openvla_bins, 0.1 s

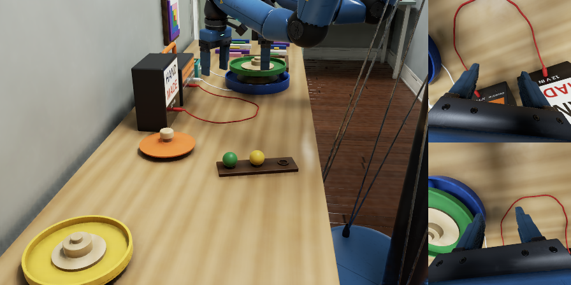R 168 -260 1341, 2 89 45, -14 45 -88, 56. L 2 -230 1260, -2 88 48, -68 34 -66, 72. Base. Camera 495, -1 -90 -44

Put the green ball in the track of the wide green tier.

128 128 128 128 128 128 152 128 128 128 128 128 128 195 121 146 136
